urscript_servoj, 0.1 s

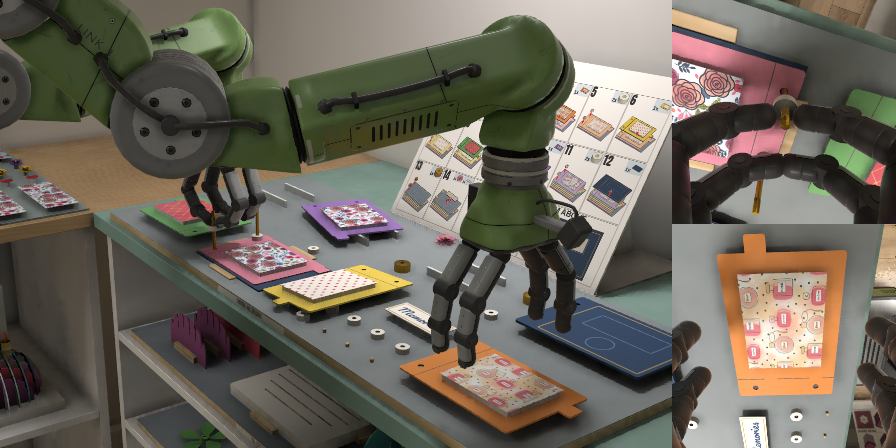R joints 27 -28 63 68 134 128 -72, 394 -356 889, 0 0 -100, -100 2 0, 111, tips 18 -64 147, 18 63 147, -18 63 147, -18 -64 147. L joints -4 -28 43 87 45 -127 -27, 386 178 849, 0 0 -100, -25 97 0, 9, tips 18 12 131, 18 -12 131, -18 -6 130, -18 6 130. Torso joints 791. Base. Camera -225 -936 1277, 55 77 -32, 81 -58 1
servoj([0.4703, -0.4946, 1.0968, 1.1843, 2.3448, 2.2377, -1.2546]) # right
rq_move(31) # right
set_thumb([0.018, -0.064, 0.147]) # right
set_index([0.018, 0.063, 0.147]) # right
set_middle([-0.018, 0.063, 0.147]) # right
set_ring([-0.018, -0.064, 0.147]) # right
servoj([-0.0628, -0.4903, 0.7517, 1.5114, 0.7836, -2.2134, -0.4750]) # left
rq_move(237) # left
set_thumb([0.018, 0.012, 0.131]) # left
set_index([0.018, -0.012, 0.131]) # left
set_middle([-0.018, -0.006, 0.130]) # left
set_ring([-0.018, 0.006, 0.130]) # left
set_torso([0.791])
set_base([0.000, 0.000, 0.0000])

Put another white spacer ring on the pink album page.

set_thumb([0.018, -0.063, 0.147]) # right
servoj([-0.0639, -0.4674, 0.6943, 1.4945, 0.7312, -2.1269, -0.5263]) # left
rq_move(255) # left
set_thumb([0.018, 0.008, 0.129]) # left
set_index([0.018, -0.005, 0.127]) # left
set_middle([-0.018, 0.000, 0.127]) # left
set_ring([-0.018, 0.000, 0.127]) # left
set_base([0.000, 0.000, 0.0001])
